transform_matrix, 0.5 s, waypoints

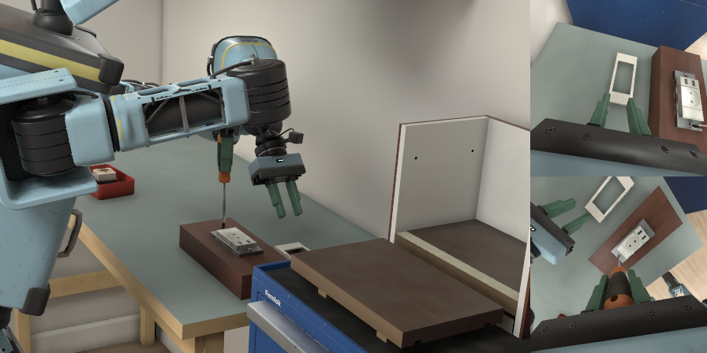R 412 59 205, -1 0 -100, -34 -94 0, 33. L 561 77 86, 12 -63 -77, -98 -18 0, 30. Base. Camera -88 -1563 728, 32 90 -31, 95 -32 5
right matrix: 0.939 -0.344 -0.007 0.412 -0.344 -0.939 0.003 0.059 -0.008 0.000 -1.000 0.205; gripper: 0.033
left matrix: 0.136 -0.984 0.116 0.561 -0.756 -0.178 -0.630 0.077 0.640 -0.002 -0.768 0.086; gripper: 0.030
base: 0.000 0.000 0.000

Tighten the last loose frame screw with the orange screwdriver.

right matrix: 0.537 -0.843 0.001 0.411 -0.843 -0.537 0.009 0.058 -0.007 -0.005 -1.000 0.202; gripper: 0.000
